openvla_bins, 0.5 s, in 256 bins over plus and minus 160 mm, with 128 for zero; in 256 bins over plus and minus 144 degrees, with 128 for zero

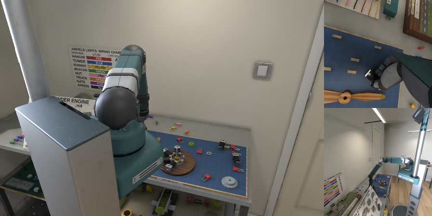R -90 164 1319, 41 91 -2, -53 26 81, 13, tips 15 27 125, 15 65 125, 6 44 74. Base. Camera 794, -1 -89 -47

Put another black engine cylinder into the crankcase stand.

128 129 128 128 128 128 0 130 141 123 131 111 122 128 129 126 128 128 128
